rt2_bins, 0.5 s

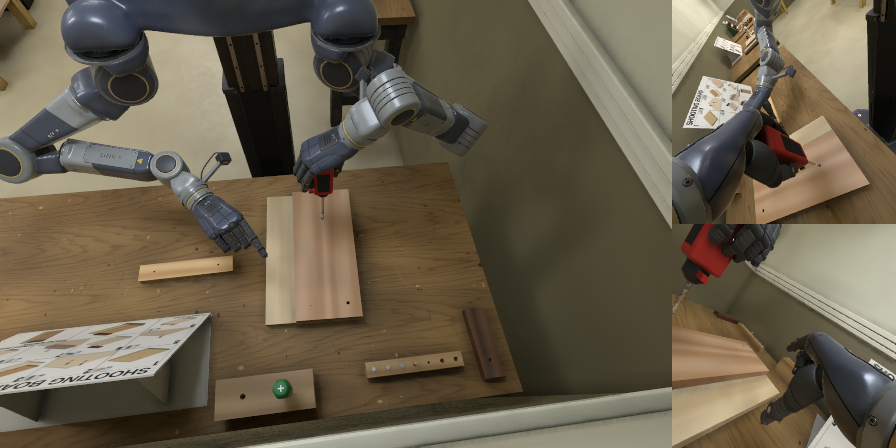R 362 -18 122, 49 42 -77, 58 50 64, 71, tips 16 -12 123, 15 105 124, 6 43 74, -10 40 66, -21 39 59. L 257 146 225, -2 0 -100, 0 100 0, 35, tips 15 -20 124, 20 -70 125, 4 -71 125, -12 -69 121, -27 -85 110. Base. Camera 683 111 819, -45 8 -89, 12 99 2

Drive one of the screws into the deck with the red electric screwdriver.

0 128 128 128 128 128 128 66 128 128 128 128 128 128 128 128 128 128 128 128 128 128 128 128 128 120 128 128 128 200 128 128 128 128 128 128 128 128 128 128 128 128 128 128 128 128 128 128
